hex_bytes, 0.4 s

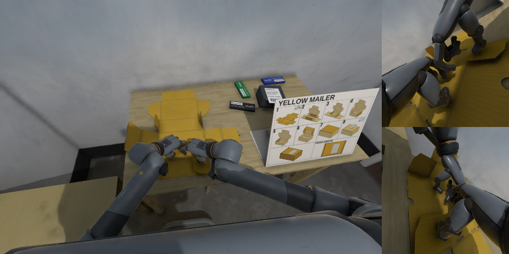R 6 642 301, -15 98 10, -81 -18 56, 33, tips 17 13 111, 27 80 112, 6 44 75, -13 40 67. L -64 658 335, 13 98 16, -62 20 -76, 10, tips 17 -28 106, 26 -65 109, 6 -44 75, -13 -40 67. Base. Head -6 54. Camera 663, 0 81 58, 100 0 0

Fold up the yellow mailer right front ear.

8007E27C07FC81078EB347FF8277D77F77CC7DF8008008008008008008027E47A07E6809829BD07FF8677FF80E7A38038008008008008008008008007FD800800
